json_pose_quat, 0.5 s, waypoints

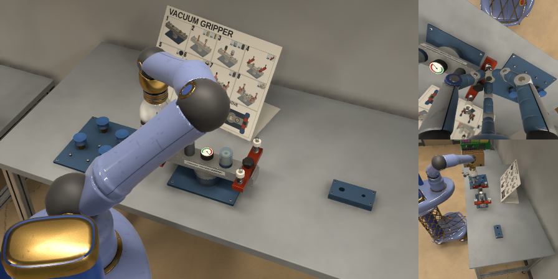R 364 -184 164, -1 0 -100, 53 85 0, 16, tips 0 -15 146, 15 8 146, -14 8 146. Base. Camera -682 -165 1145, 72 -10 -68, -13 -99 1
{"arm": {"position": [0.364, -0.184, 0.164], "rotation": [0.003, -0.277, -0.961, 0.001], "gripper": 0.016, "thumb": [0.000, -0.015, 0.146], "index": [0.015, 0.008, 0.146], "middle": [-0.014, 0.008, 0.146]}, "base": [0.000, 0.000, 0.000]}

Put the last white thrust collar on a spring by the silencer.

{"arm": {"position": [0.364, -0.184, 0.157], "gripper": 0.001, "thumb": [0.000, -0.008, 0.143], "index": [0.005, 0.003, 0.141], "middle": [-0.003, 0.003, 0.141]}}
